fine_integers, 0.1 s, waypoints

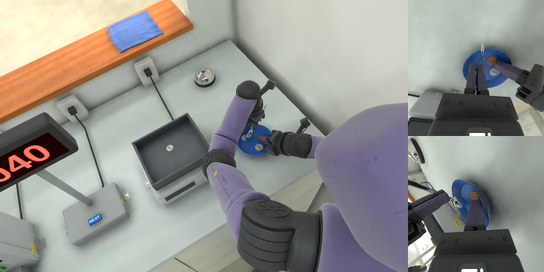R 396 217 20, 38 61 -69, -24 -66 -71, 0. L 433 262 55, 11 -5 -99, -56 -83 -2, 2. Camera -67 166 827, 46 27 -85, 27 -95 -15
39592,21726,1960,-23142,4910,-3480,0,43345,26244,5546,29824,-9084,1935,198

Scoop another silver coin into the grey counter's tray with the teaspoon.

39579,21663,1816,-23338,4895,-3442,0,43257,26590,5485,29792,-9139,1906,0
